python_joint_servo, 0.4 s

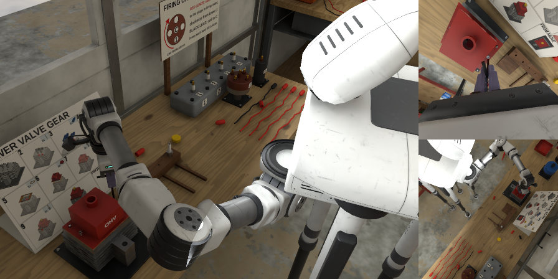R joints -68 110 79 111 67 93 -81, 674 68 212, 0 0 -100, 59 -81 0, 4. Torso joints 643. Base. Camera 256 667 957, 20 -74 -64, -95 -30 5
arm.servo_j([-1.192, 1.925, 1.377, 1.929, 1.169, 1.617, -1.411])
arm.gripper.move(0.004)
torso.move(0.643)
base.move(0.000, 0.000, 0.000)

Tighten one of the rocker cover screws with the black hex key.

arm.servo_j([-1.191, 1.906, 1.407, 1.950, 1.197, 1.590, -1.418])
arm.gripper.move(0.000)
